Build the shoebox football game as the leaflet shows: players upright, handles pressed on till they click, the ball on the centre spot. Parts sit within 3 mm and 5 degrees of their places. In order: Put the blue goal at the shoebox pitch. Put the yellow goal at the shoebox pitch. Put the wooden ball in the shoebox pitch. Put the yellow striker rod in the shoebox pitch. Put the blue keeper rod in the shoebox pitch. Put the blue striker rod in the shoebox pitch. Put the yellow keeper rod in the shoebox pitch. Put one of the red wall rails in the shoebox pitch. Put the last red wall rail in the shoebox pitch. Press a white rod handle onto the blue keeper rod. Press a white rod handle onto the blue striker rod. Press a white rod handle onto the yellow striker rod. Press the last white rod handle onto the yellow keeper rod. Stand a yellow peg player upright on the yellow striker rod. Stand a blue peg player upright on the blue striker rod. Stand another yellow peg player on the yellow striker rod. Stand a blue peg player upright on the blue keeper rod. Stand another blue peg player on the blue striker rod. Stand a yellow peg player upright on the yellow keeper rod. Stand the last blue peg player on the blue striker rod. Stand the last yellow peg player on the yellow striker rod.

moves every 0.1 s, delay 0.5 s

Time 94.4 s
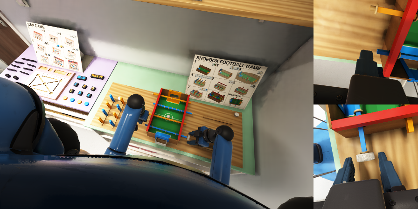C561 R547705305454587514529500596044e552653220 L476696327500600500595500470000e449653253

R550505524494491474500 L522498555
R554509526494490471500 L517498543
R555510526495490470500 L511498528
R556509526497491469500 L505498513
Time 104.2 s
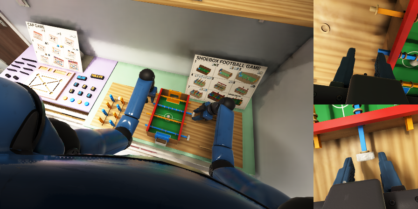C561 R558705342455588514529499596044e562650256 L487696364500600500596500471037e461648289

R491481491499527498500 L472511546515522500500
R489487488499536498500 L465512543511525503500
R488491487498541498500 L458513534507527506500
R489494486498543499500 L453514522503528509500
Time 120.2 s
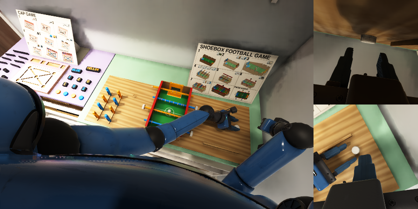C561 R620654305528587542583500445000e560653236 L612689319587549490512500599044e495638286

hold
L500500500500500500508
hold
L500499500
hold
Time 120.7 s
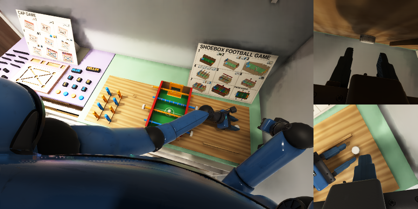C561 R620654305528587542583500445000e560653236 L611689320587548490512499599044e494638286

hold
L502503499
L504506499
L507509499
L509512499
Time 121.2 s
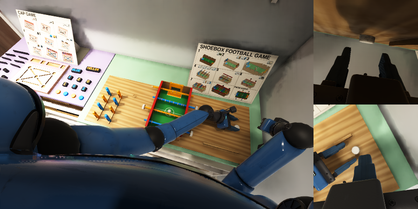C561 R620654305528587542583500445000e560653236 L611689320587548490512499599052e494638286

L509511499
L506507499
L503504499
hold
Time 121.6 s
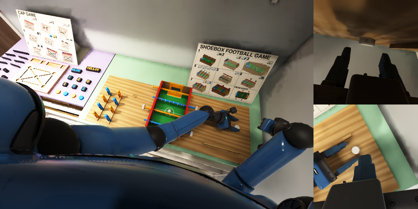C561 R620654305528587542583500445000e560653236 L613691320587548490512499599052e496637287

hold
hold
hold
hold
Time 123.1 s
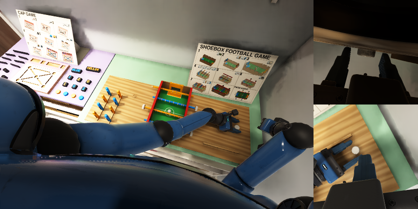C561 R620654305528587542583500445000e560653236 L617695319587548490512499599052e503631290

L499498500501501500490
L495493501502503501490
L489486504504507502500
L476480509510516505500
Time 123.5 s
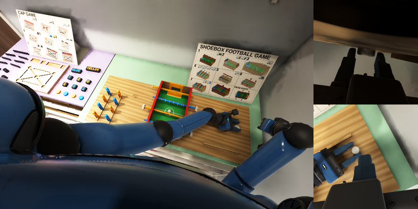C561 R620654305528587542583500445000e560653236 L617695319587548490512500599029e503631290

L463475515515523506500
L455475519519527506500
L452476520521530505500
L452477521521530502500
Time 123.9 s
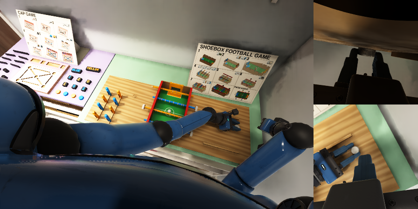C561 R620654305528587542583500445000e560653236 L616694319586549488514499599029e501633289

R498500502 L453479522521528502500
R491502509501499499500 L453483521520526506500
R483505518502498498500 L454487521519524510500
R472509528503496498500 L455489522520523513500
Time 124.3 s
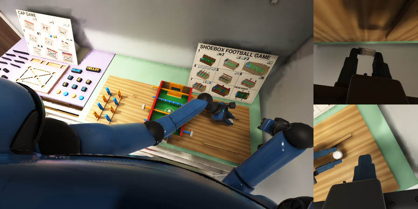C561 R620654305528587542583500445000e560653236 L601684325576560475544480588028e493637292

R464512537503495499500 L456491522521522515500
R460514540501494501500 L457492523523521513500
R459515540498494503500 L457494524525522511500
R458516540495494505500 L457496525526523509500
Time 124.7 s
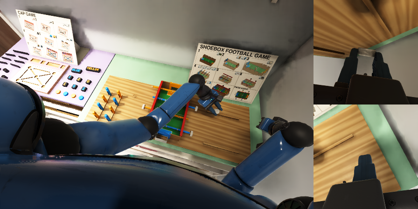C561 R618654307528586542584500445000e559653236 L580675334560573468576461553028e488637297

R457516540493494506500 L457498526526524507500
R457516539491493506500 L455500527525527507500
R458516539490493507500 L452501529525529508500
R458516538488494507500 L451501530525530508500
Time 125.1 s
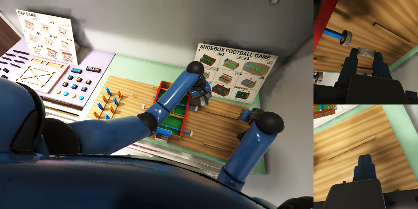C561 R603659321526585547587500451000e557653235 L561671344535591479594467513028e487636300

R458516537485494506500 L451501530525531506500
R459515535480494506500 L452501529524533503500
R463514530479494505500 L453500528520535500500
R472514522484496504500 L454501526511536496500
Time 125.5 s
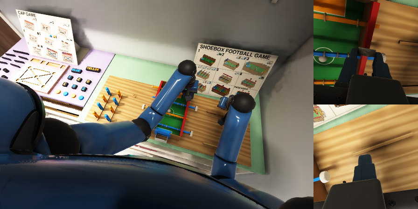C561 R585667339516591539591502459000e559652248 L541669356521597507593482467028e480641295

R483516513490498503500 L454503522502537495500
R494517505 L453505520496538496500
R499516501 L454509518492538498500
R501513499 L456517517492535500500
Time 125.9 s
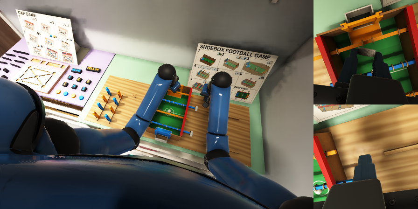C561 R566674355504598517594502467000e558645270 L520670368523592532567509426028e468648287

R500508500 L462522514493529501500
R500504500 L473520509495520501500
L485515504498511501500
L494508501500505501500
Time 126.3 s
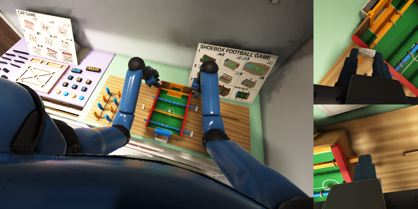C561 R558681362500600500596500470000e556637283 L499671379545587519518511402028e458647294

hold
L501499499500500500500
hold
L501501500
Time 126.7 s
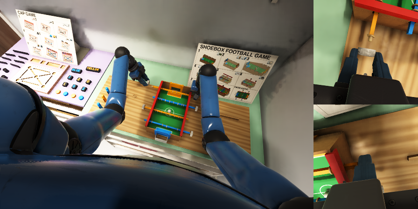C561 R558686361500600500596500470000e556638282 L483680385548587488475500403028e453637312

L504502499
L508503497
L512504496
L513505495
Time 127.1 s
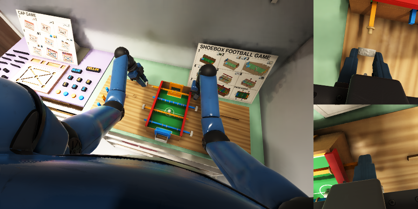C561 R558685362500600500596500470000e556638282 L481682385546587486470500404028e452636314

L511503496
L509501497
L507500497
L506500497
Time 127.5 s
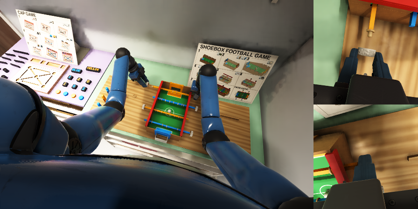C561 R558685361500600500596500470000e556638282 L483683384547587486471500404028e453637313

L506500498
L506500498
L505499498
L505499498
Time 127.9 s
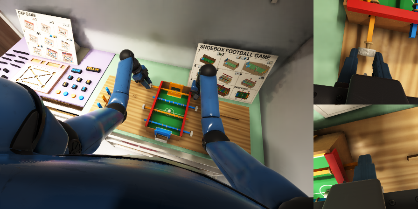C561 R558685362500600500596500470000e556638282 L488684383546587486471500404028e455638312

L504500499
hold
hold
R500499500 L501500499
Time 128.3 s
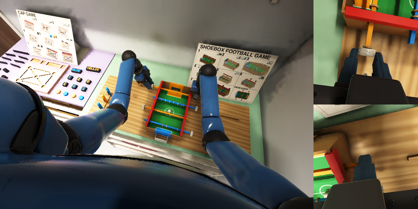C561 R558685362500600500596500470000e556638282 L490684382546587486471500404028e456638311

R503498499 L499500500
R504491498 L497500501
R505483498 L495500501
R504478499
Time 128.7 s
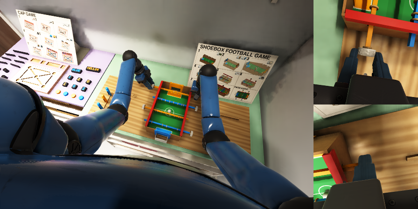C561 R559686361500600500595500470000e556638282 L491684382546588486471500404028e456638311

R502479499
R501488500
R500496500
hold
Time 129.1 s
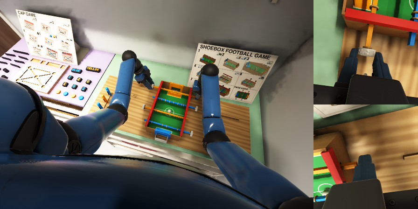C561 R560683361500600500596500470000e557638282 L490684382547587486471500404028e456638311

hold
L500500500500500500515
hold
hold
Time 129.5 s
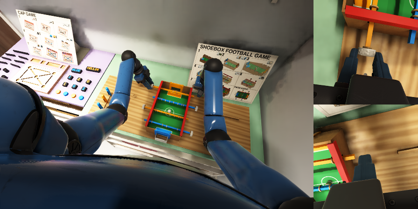C561 R561676361500600501596500470000e557637283 L490684382547587486471500404028e456638311

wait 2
L500499500
L500498500
L499494500
L497489499500498501500
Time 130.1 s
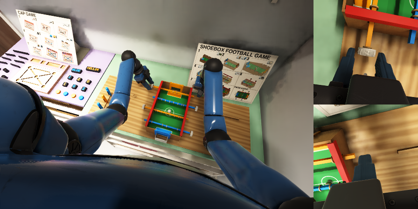C561 R561676361500600500596500470000e557637283 L490684382547587486471500404044e456638311

L492485498501492503500
L487485497501487504500
L486489497500487504500
L488494498500489503500
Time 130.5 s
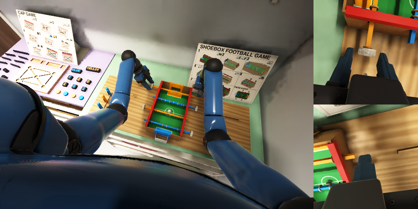C561 R561676361500600500596500470000e557637283 L490684382547587486471500404043e456638311

L493498499500494502500
L498500500500498501500
hold
hold
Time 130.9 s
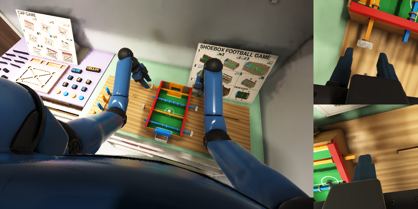C561 R561676361500600500596500470000e557637283 L486678382544589493484500401043e455640308

hold
R500500500
Re500496500 Le500497499
Re500493499 L500501500e500493498
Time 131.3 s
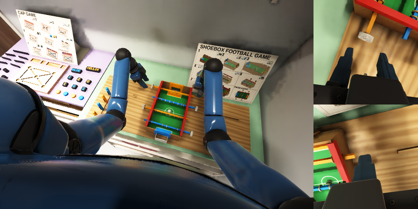C561 R561676361500600500596500470000e557637283 L483677381542591497492500400043e454641306

Re500491498 Le500491497
R500501499e500489497 Le500489497
Re500487497 Le500486497
Re500485497 Le500485497
Re500483498 Le500483497
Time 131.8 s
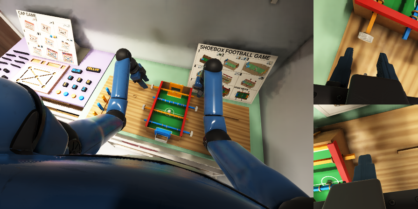C561 R561677361500600500596500470000e557638283 L483678381542591496492500400043e454642305

Re500481498 Le500482497
Re500481498 Le500481498
Re500481499 Le500481498
Re500481499 Le500481499
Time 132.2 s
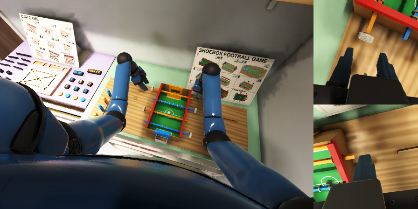C561 R561683361500600500596500470000e557639282 L483684381542591496492500400043e454643305

Re500480500 Le500480500
Re500479500 Le500480500
Re500479501 L500499500e500480500
R500499500e500481501 Le500482501
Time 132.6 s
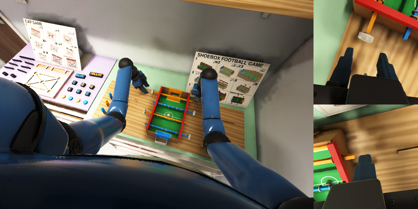C561 R561692361500600500596500470000e557640281 L483693381542591496492499400043e454644304

Re500484501 Le500485501
Re500487501 Le500488501
Re500490501 L500499500e500490501
Le500493500
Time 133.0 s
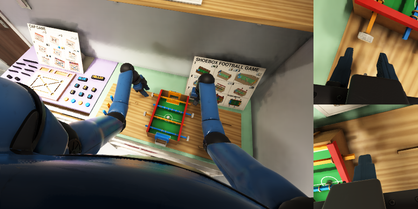C561 R561701361500600500596500470000e557640281 L483702381542591496492500400043e454644304

R500498500
hold
hold
hold
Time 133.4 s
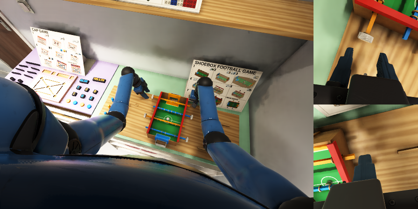C561 R561708361500600500596500470000e557639281 L483708381542591496492500400043e454643305

R507497493501501499500 L493498498500494502500
R515494485503502498500 L484497496500486504500
R525491475506503498500 L473496493500476508500
R533487467508504497500 L465495491499468511500
R538485462509505496500 L460494489497463511500
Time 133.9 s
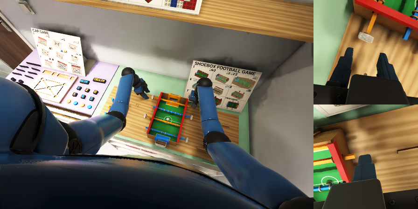C561 R561708361500600500596500470000e557638281 L483709381542591496492500400043e454642305

R539485461509506496500 L458494489495462511500
R539486462509506496500 L458496489493462510500
R540486463509506496500 L458497488492462509500
R540485463509506495500 L459498488491463508500
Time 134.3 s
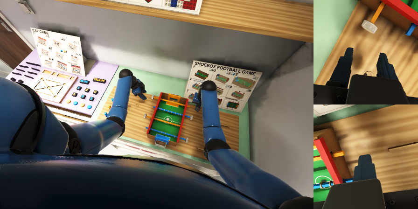C561 R567706354502600505595500468000e559644271 L476709379536593504513500401043e453646297

R540485462509506495500 L462500488490465507500
R541485462509506495500 L471501490492473505500
R541484462509506494500 L481501493494482503500
R539485462508506494500 L491500496497491501500
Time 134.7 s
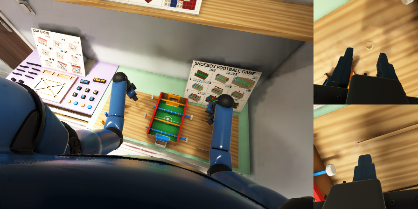C561 R584699339508598519592500460000e560651251 L458706375515598512565500424043e451649288

R537486464507505494500 L498500499499497500500
R529489473506504495500
R520493482504503497500
R510497491
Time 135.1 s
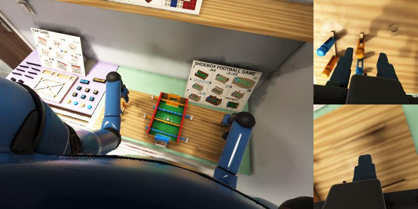C561 R602693322517593532588501452000e556653234 L443706370501600503594500465043e449649288

R503499498500501499500
hold
hold
L500506500500501500492
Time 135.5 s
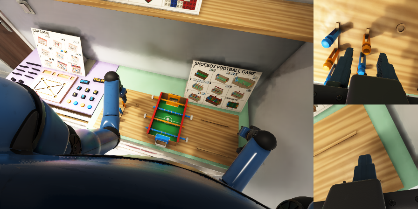C561 R617687307526588541584500446000e550653225 L440706369500600500597500474043e448649289

L501513501
L501520501
L501523500
L500519500
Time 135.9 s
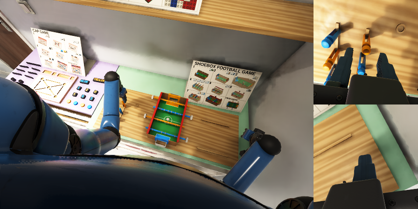C561 R620686305528587541583499444000e549653225 L440706369500600500596500474043e448649289

L500511500
L500504500
hold
hold
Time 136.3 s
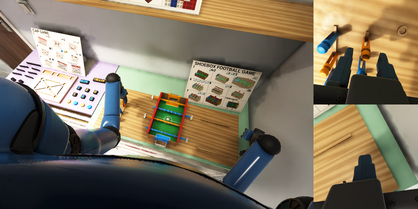C561 R620686305528587541583499444000e549653225 L440712369500600500596500473043e448649290

L500500500500500500464
hold
hold
hold
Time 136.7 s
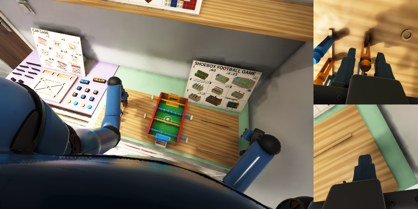C561 R620686305528587541583499444000e549653225 L441718369500600500596500473035e448648290

hold
hold
hold
hold
L500495500
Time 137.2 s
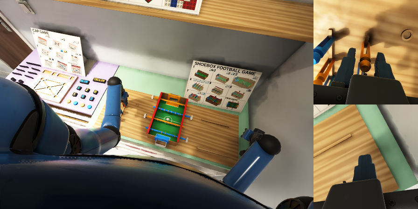C561 R620686305528587541583499444000e549653225 L441718369500600500596500473029e448648290

L500487500
L503478498500497500500
L510470494500493500500
L522469488500484500500
L537475481500474500500
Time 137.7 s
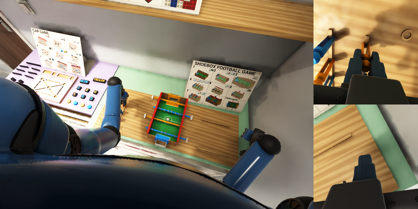C561 R620686305528587541583499444000e549653225 L441718369500600500596500473017e448648290

L548480475499467500500
L553482473499463499500
L554484473500461499500
L554485473500461499500
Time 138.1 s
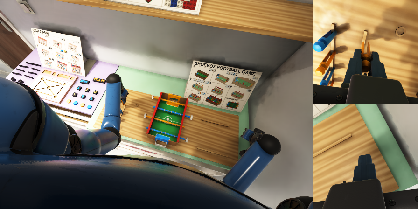C561 R620686305528587541583499444000e549653225 L443709368500600500597500478017e449649288

L554487472499461499500
L555489472499461499500
L553496473500463499500
L550506475500465499500
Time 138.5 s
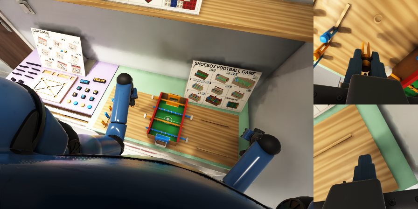C561 R620686305528587541583499444000e549653225 L462699358500600500597500524017e453651280

L539513480499472499500
L523516488499483499500
L511513494500492499500
L504507498500497500500
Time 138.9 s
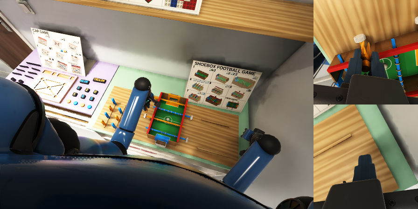C561 R620686305528587541583499444000e549653225 L486693347499600500567500575017e457652274

hold
hold
hold
L500503500
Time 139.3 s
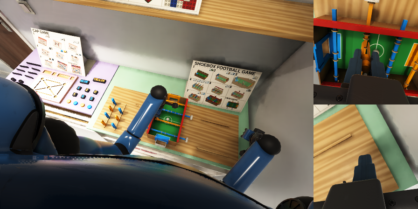C561 R620686305528587541583499444000e549653225 L502697338500600500532500595017e459652273

L500507500
L499508500
L500507500
L500504500
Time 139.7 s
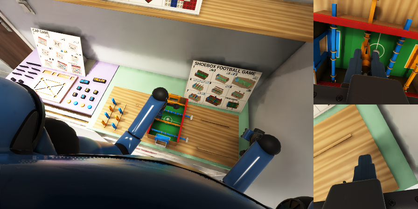C561 R620686305528587541583499444000e549653225 L503699338500600500529500596017e459652272

hold
L500500500
hold
L500501500
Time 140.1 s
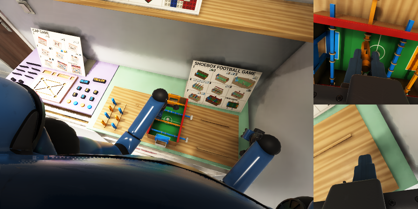C561 R620686305528587541583499444000e549653225 L503702338500600500529500596017e459652272

L500506500
L500513501
L500521501500500499500
L500525501
L501521500
